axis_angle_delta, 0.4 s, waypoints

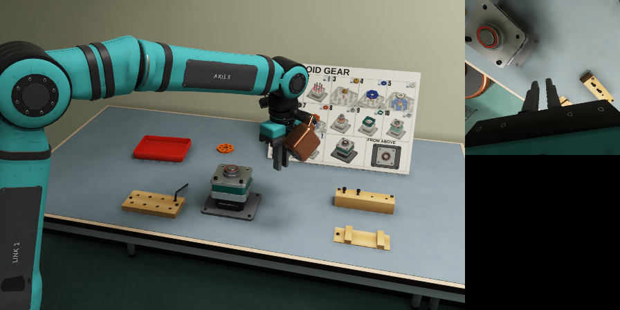R 532 -517 144, 0 0 -100, 76 -65 0, 15. Camera -499 -557 749, 86 14 -49, 15 -99 -1

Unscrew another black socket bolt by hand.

position: -1.4 4.4 -0.3; rotation: 0.01 -0.01 -1.00 28.1
